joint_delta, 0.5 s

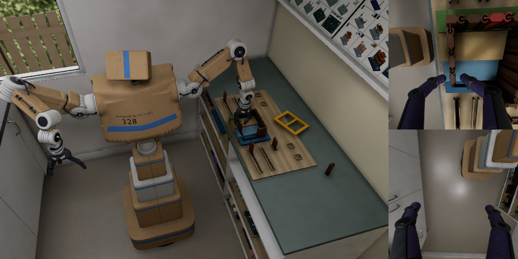R joints -8 133 17 136 -60 31 65, 255 -381 269, 0 0 -100, 0 100 0, 126, tips 0 -74 146, 0 74 147. L joints 13 129 -86 121 -16 9 0, 43 586 106, -1 -1 -100, 1 100 -1, 27, tips 0 22 146, 0 -22 146. Torso joints 584. Base. Camera 1192 -22 1390, -67 18 -72, 27 96 -1

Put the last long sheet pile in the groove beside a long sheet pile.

L498559519519489542503501t500500500i500500500
